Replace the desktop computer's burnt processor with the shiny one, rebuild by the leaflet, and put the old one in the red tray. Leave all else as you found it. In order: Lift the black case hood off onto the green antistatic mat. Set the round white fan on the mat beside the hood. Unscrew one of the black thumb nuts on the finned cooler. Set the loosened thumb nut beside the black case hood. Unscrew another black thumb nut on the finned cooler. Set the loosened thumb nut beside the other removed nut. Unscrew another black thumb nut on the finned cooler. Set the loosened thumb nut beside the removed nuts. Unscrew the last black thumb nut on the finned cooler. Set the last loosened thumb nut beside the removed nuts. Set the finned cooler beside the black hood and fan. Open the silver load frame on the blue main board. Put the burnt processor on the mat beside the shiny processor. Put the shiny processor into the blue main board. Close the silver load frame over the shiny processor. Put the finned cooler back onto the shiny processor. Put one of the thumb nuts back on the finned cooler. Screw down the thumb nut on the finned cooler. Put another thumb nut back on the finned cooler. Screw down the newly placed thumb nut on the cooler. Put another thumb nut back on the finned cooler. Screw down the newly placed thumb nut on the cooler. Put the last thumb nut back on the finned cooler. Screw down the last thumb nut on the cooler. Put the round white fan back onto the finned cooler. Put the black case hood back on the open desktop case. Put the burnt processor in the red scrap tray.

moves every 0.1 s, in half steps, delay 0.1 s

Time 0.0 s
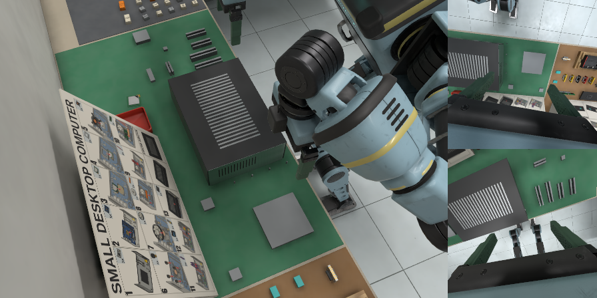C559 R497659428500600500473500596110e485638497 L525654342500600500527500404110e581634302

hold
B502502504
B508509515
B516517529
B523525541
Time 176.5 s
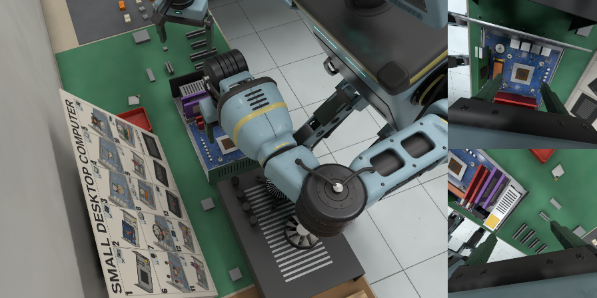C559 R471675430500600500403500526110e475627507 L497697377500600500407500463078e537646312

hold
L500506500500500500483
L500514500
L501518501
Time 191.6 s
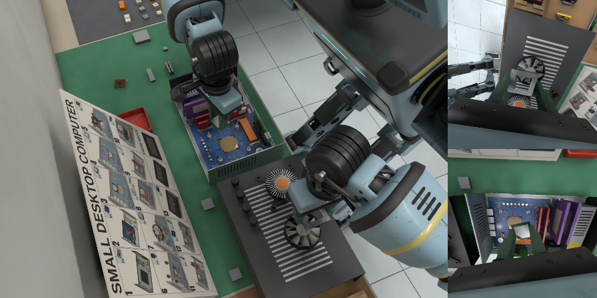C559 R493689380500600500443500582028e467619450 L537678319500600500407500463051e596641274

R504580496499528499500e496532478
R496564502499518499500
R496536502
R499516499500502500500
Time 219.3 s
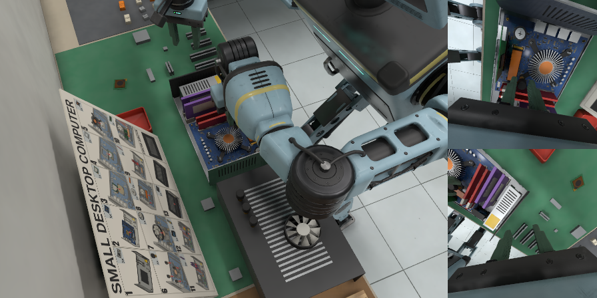C559 R471675430501600500403501526043e475627507 L502699389499600500418499443023e533643319

L501500501501386499500e499500501
L500498500500386500500
L500500500500384500500e500492500
L501500501500384500500
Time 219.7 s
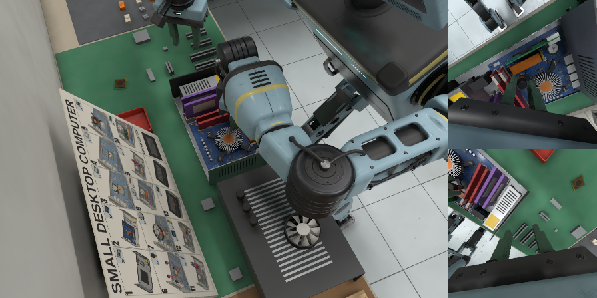C559 R471675430501600500403501526043e475627507 L502699389500600499489499401023e533642319

L501500499500384500500
L500500500500382500500e500498500
L500500500501380501500
L500500500501380501500e501494499
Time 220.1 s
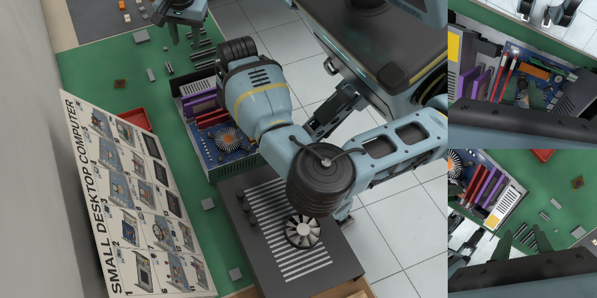C559 R471675430501600500403501526043e475627507 L502699389500600500569500428023e533642319

L501500499500378500500
L499500499500390500500
L500500500500434500500
L500500500500476500500
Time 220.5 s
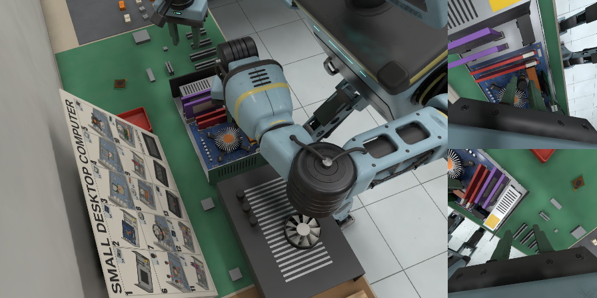C559 R471675430501600500403501526043e475627507 L502700389500600500599500489023e533642319

hold
hold
L500500500500518500491e500494500
L500500500500538500500
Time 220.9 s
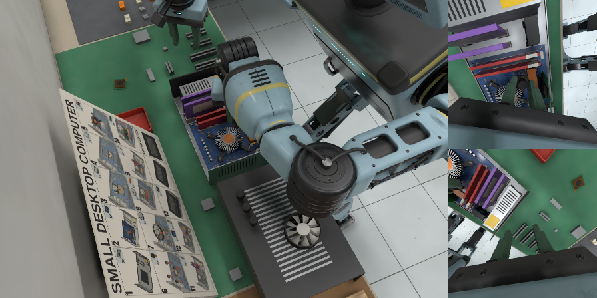C559 R471675430501600500403501526043e475627507 L502700389500600500599500489019e533641319

L500500500500570500500
L500500500500600500500
L500500500500614500500e500500500
L500500500500618500496
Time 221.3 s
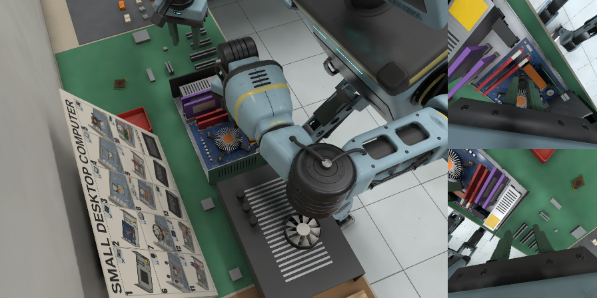C559 R471675430501600500403501526043e475627507 L502700389500600500572500431017e533642319

L500500500500620500500
L500500500500620500500e500502500
L500500500500618500500
L500500500500616500500
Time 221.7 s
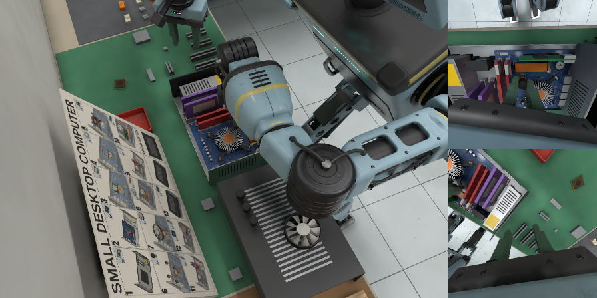C559 R471675430501600500403501526043e475627507 L502700389500600500492500400017e533643319

L500500500500616500500
L500500500500618500500e500498500
L500500500500620500500
L500500500500618500500
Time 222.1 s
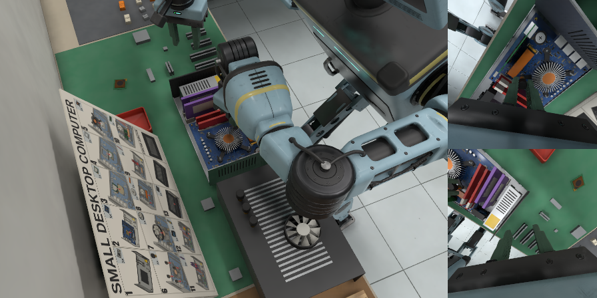C559 R471675430501600500403501526043e475627507 L502700389500600500425500433017e533643319

L500500500500616500500
L500500500500614500500e500498500
L500500500500614500500
L500500500500614500500
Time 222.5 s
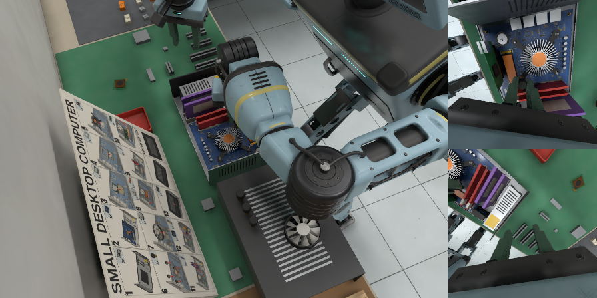C559 R471675430501600500403501526043e475627507 L502700389500600500403500523017e533644319

L500500500500614500500e500500500
L500498500500614500500
L500498500500614500500
L500498500500616500500e500500500
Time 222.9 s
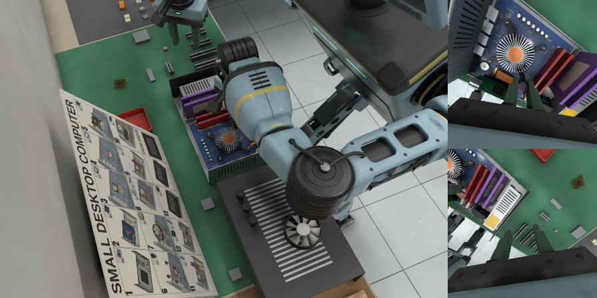C559 R471675430501600500403501526043e475627507 L502700389500600500453500588017e533645319

L500498500500614500500
L500498500500616500500
L500498500500614500500e501498499
L500498500500616500500
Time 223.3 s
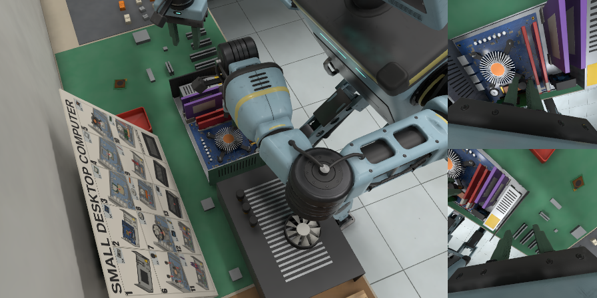C559 R471675430501600500403501526043e475627507 L502700389500600500536500593017e533645319

L499498501500604500500
L499498501500564500500
hold
hold
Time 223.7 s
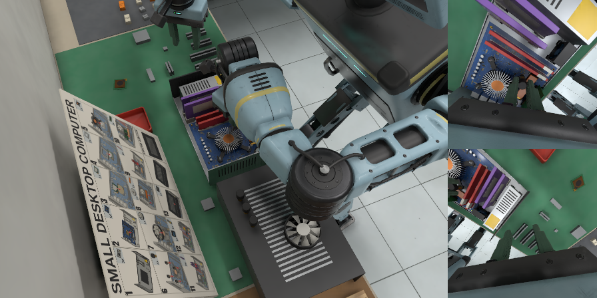C559 R471675430501600500403501526043e475627507 L502700389500600500576500565017e533645319

L499498501500496500515
L499498501500484500506
L500498500500464500500
L501500499500430500500e500494500
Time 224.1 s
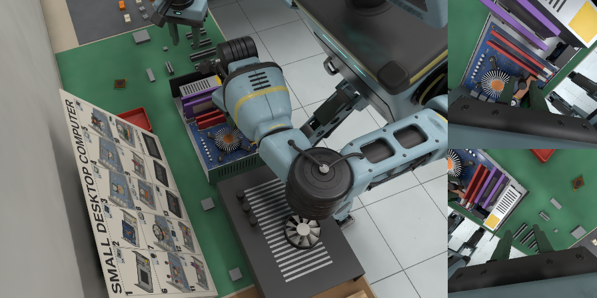C559 R471675430501600500403501526043e475627507 L502699390500600500567500574023e533645319

L501500499500400500500
L500500500500388500500
L500502500500386500500e500496500
L500502500500386500500
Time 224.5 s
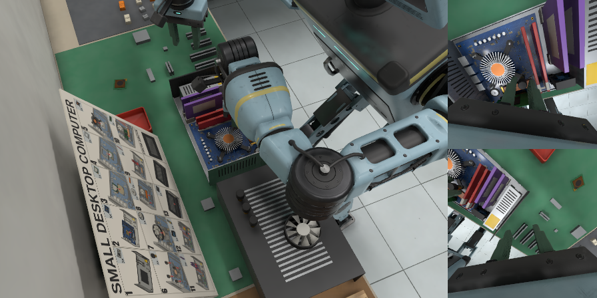C559 R471675430501600500403501526043e475627507 L502700389500600500495500600023e533645319

L500500500500386500500
L500500500500384500500
L500500500500384500500e500494500
L500500500500386500500
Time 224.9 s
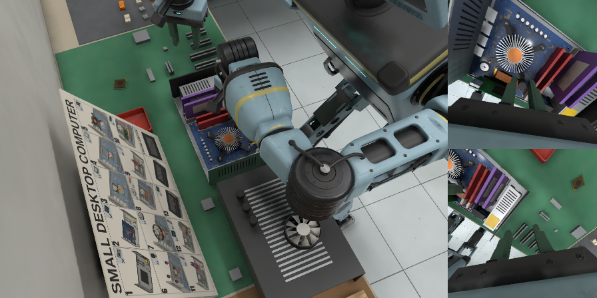C559 R471675430501600500403501526043e475627507 L502700389500600500421500562023e533644319

L500498500500386500500
L500500500500386500500e500496500
L500500500500386500500
L500500500500386500500
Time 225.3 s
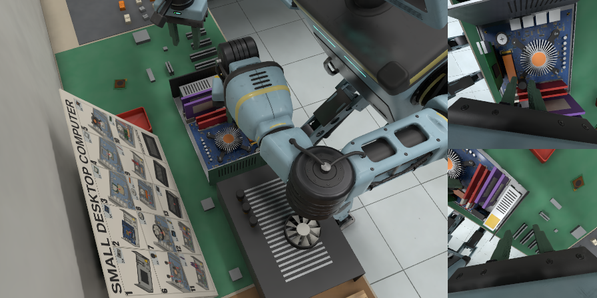C559 R471675430501600500403501526043e475627507 L502699389499600500402499482023e533644319

L500500500500386500500e500498500
L500500500500384500500
L500500500500386500500e500496500
L500500500501384499500
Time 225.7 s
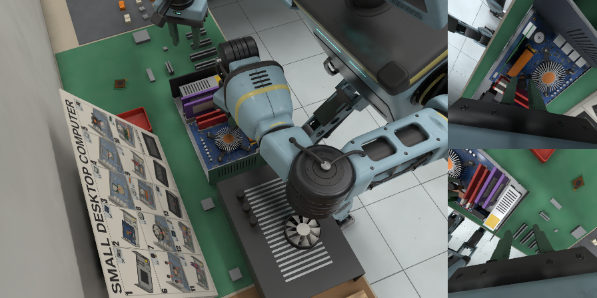C559 R471675430501600500403501526043e475627507 L502700389499600500449499414023e533643319

L500500500501382499500e500496500
L500500500500380500500
L499500501500380500500e499492504
L499500501500380500500
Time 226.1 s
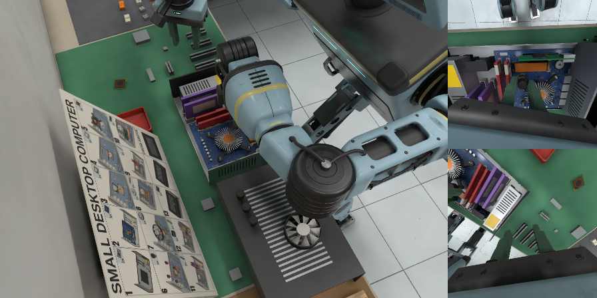C559 R471675430501600500403501526043e475627507 L502699389500600500533500406023e533642319

L500500500500380500500
L500502500500380500500e500494500
L500500500500382500500
L500500500500396500500
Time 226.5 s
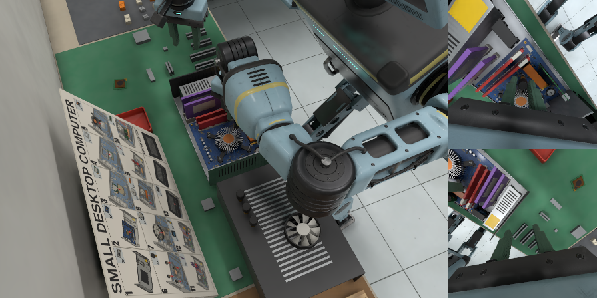C559 R471675430501600500403501526043e475627507 L502700390500600500594499466023e533641319

L500500500500436500500
hold
hold
L500500500500502500491
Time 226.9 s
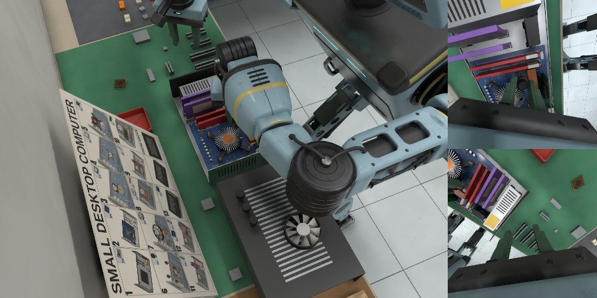C559 R471675430501600500403501526043e475627507 L502700390501600500600499494023e533641319

L500500500500516500500
L500500500500538500500
L499498499501572501500e501494499
L499498499501602501500
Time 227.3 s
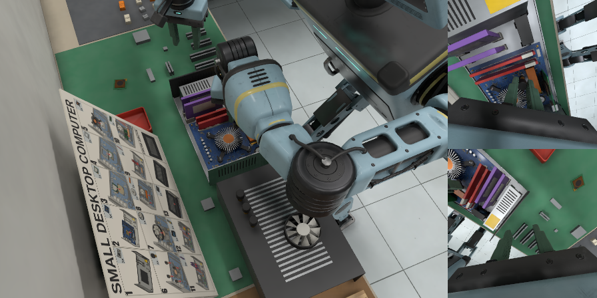C559 R471675430501600500403501526043e475627507 L502700390501600500594499465017e533641319

L499498499500618500496
L499498499500620500500
L497498500500618500500e499504501
L497498500500616500500
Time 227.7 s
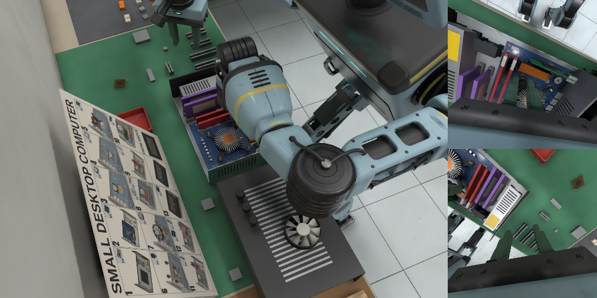C559 R471675430501600500403501526043e475627507 L502700389501600500534500406017e533643319

L497498500501618501500e500498500
L499498501501620501500
L499500501501618501500
L499500501500616500500e500502500
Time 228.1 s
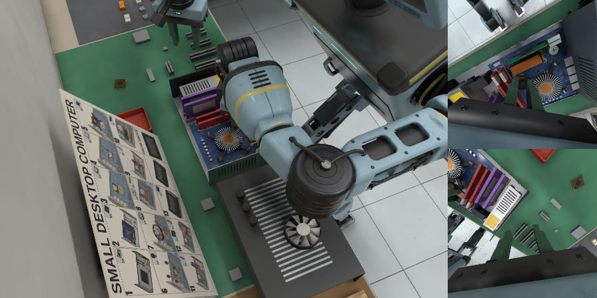C559 R471675430501600500403501526043e475627507 L502700389500600500450500414017e533643319

L499500501500618500500
L499500501501620501500
L499500501501618501500e500500500
L499500501500616500500
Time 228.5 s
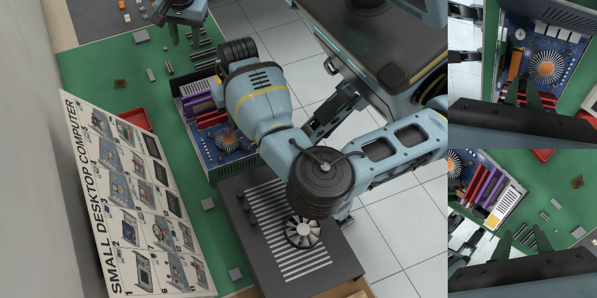C559 R471675430501600500403501526043e475627507 L502700389500600500401500483017e533644319

L499500501500614500500
L500500503500616500500
L500500503500616500500e500498500
L499500501500614500500
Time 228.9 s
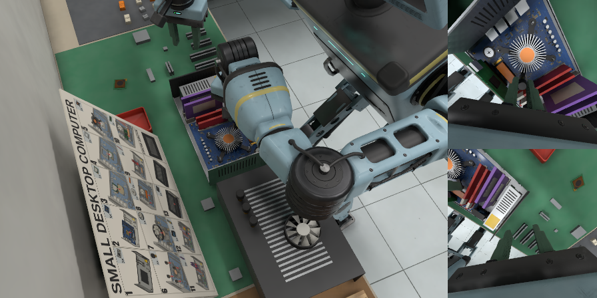C559 R471675430501600500403501526043e475627507 L502700389500600500422500563017e533644319

L499500501500614500500
L499500501500616500500e500502500
L499500501500616500500
L499500501500614500500
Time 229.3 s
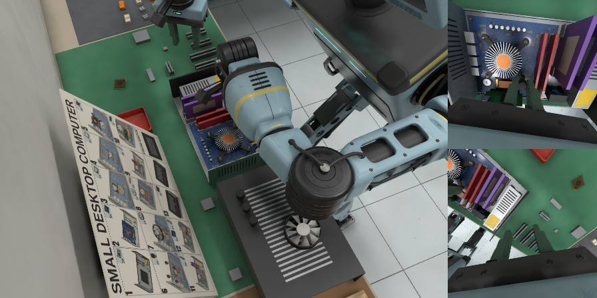C559 R471675430501600500403501526043e475627507 L502700389500600500496500600017e533645319

L500500500500616500500e500500500
L500500500500614500500
L500500500500600500500
L500500500500558500500
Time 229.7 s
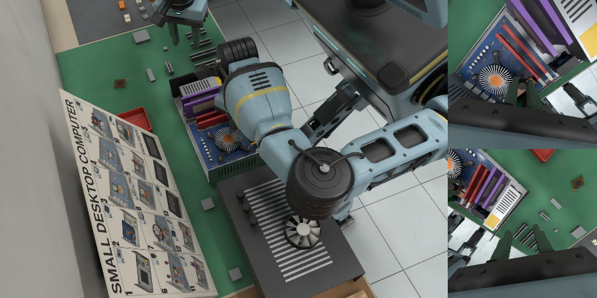C559 R471675430501600500403501526043e475627507 L502700389500600500570500572017e533645319

hold
hold
L500500500500484500515
L500500500500462500506e500494500
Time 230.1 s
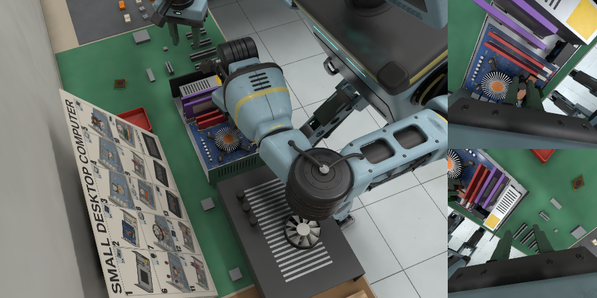C559 R471675430501600500403501526043e475627507 L502700389500600500573500568023e533646319

L500500500500430500500
L500500500500402500500
L500500500500388500500e500496500
L500500500500384500500
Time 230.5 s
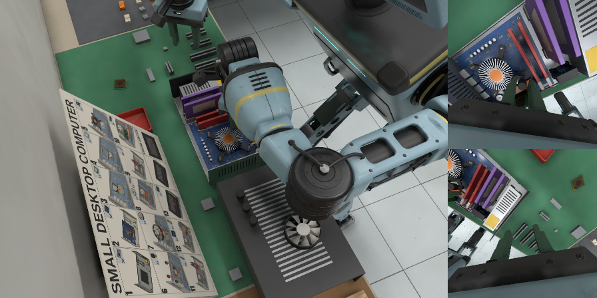C559 R471675430501600500403501526043e475627507 L502700389500600500516500599023e533645319

L500500500500386500500
L500500500500386500500e500496500
L500500500500384500500
L500500500500386500500
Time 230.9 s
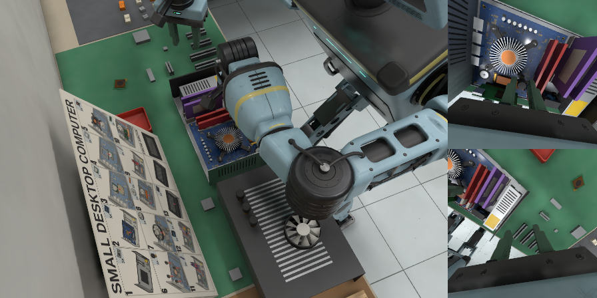C559 R471675430501600500403501526043e475627507 L502700389500600500436500577023e533644319

L500500500500386500500e500496500
L500500500500386500500
L500500500500386500500
L501500499500386500500e500500500
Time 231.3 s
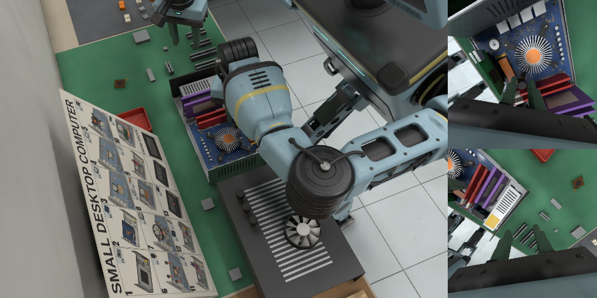C559 R471675430501600500403501526043e475627507 L502700389500600500400500503023e533644319

L501500499500386500500
L500500500500384500500e501492499
L500500500500384500500
L500500500500384500500
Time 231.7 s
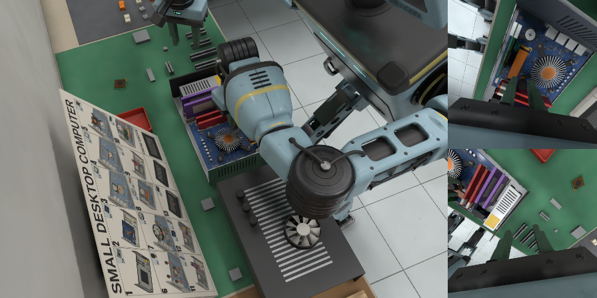C559 R471675430501600500403501526043e475627507 L502700389499600500432499427023e533643319

L500502500501386499500e500498500
L500500500500382500500
L500498500500380500500
L500500500500380500500
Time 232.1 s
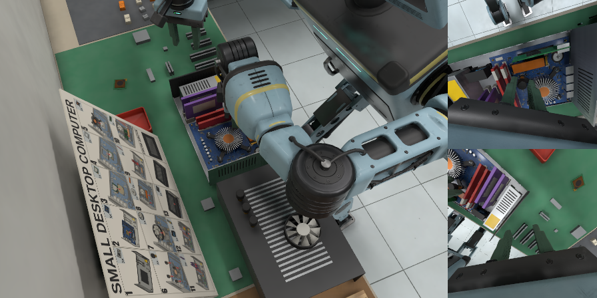C559 R471675430501600500403501526043e475627507 L502700389500600500512500401023e533643319

L499500499500380500500e500496500
L500500500500380500500
L500500500500380500500e501490499
L500500500500382500500
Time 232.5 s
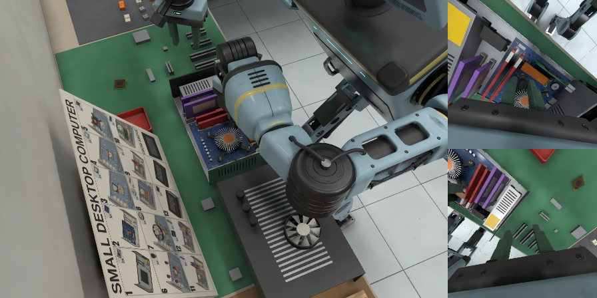C559 R471675430501600500403501526043e475627507 L502700389501600500584499446023e533642319

L500500500500394500500
L500500500500436500500
hold
hold
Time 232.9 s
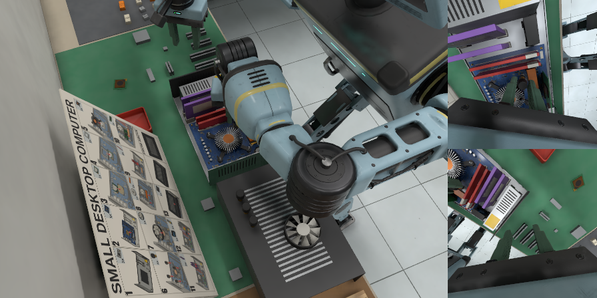C559 R471675430501600500403501526043e475627507 L502700389501600500600499494023e533642319

L500500500500504500491
L500500500500516500500
L501500501500536500500
L500500500501572501500e500498500
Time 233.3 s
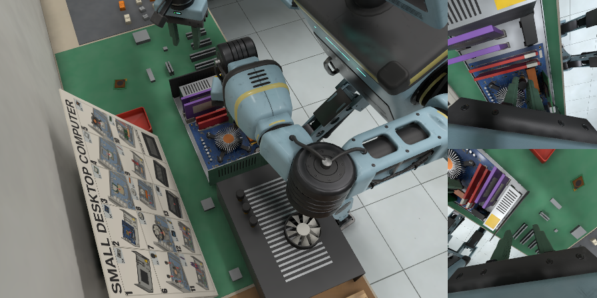C559 R471675430501600500403501526043e475627507 L502700389501600500598499481017e533642319

L500500500501604501500
L500500500500618500496
L500500500500620500500e500502500
L500500500500620500500
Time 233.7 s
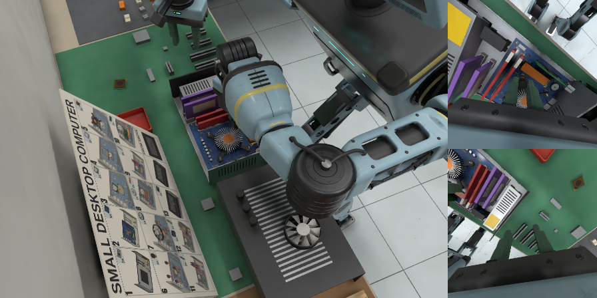C559 R471675430501600500403501526043e475627507 L502700389500600500554500416017e533642319

L500500500500616500500
L500500500500614500500
L500500500500616500500e500500500
L500500500500616500500
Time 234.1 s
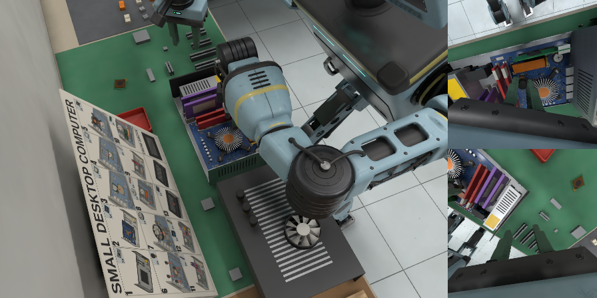C559 R471675430501600500403501526043e475627507 L502700389500600500471500404017e533643319

L500502500500618500500
L500502500500620500500e500500500
L501500501500620500500
L500500500500618500500
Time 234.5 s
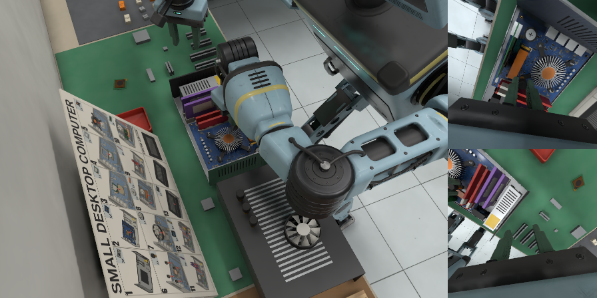C559 R471675430501600500403501526043e475627507 L502700389500600500408500462017e533644319

L500500500500618500500e500500500
L500500500500616500500
L500500500500616500500
L500500500500614500500
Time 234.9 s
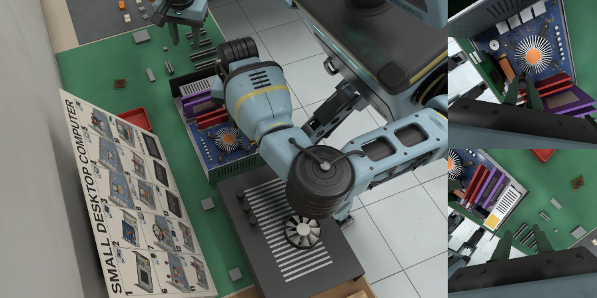C559 R471675430501600500403501526043e475627507 L502700389500600500411500545017e533644319

L500500500500614500500e500500500
L500500500500616500500
L499500501500616500500
L499500501500614500500e500498500
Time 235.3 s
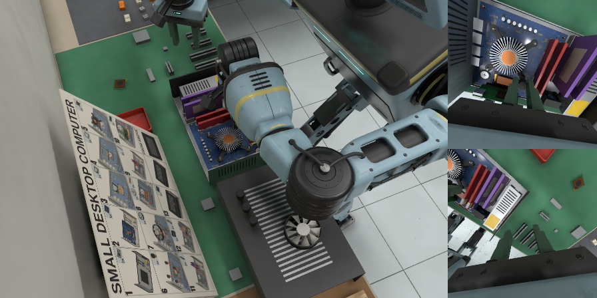C559 R471675430501600500403501526043e475627507 L502700389500600500475500597017e533645319

L499500501500614500500
L500500500500616500500
L500500500500616500500
L499500501500600500500e500498500
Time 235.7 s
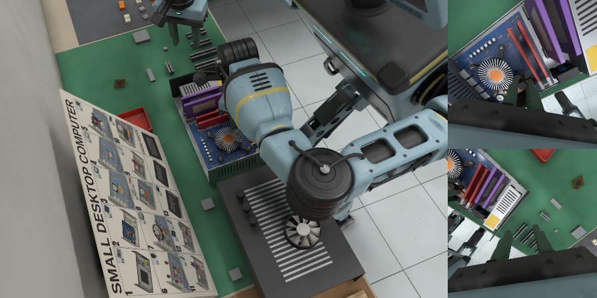C559 R471675430501600500403501526043e475627507 L502700389500600500557500583017e533646319

L499500501500558500500
hold
L499500501500502500500
hold
